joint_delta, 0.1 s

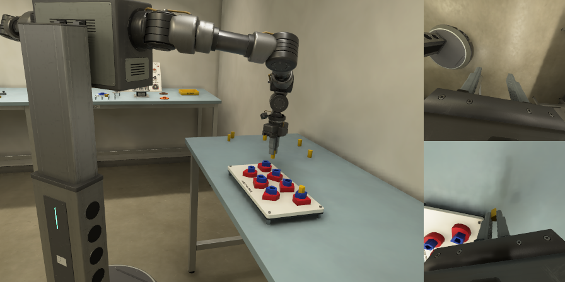R joints 78 66 -109 84 -60 -2 41, 444 -555 925, 0 0 -100, 92 -38 0, 11. L joints 90 78 -111 121 -73 -10 75, 345 480 1005, 0 0 -100, 84 54 0, 56. Torso joints 890. Base. Camera -783 -839 1357, 86 40 -31, 43 -90 4

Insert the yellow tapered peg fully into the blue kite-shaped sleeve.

R506567534607458464694497 L501500500501499500501500 B500500500
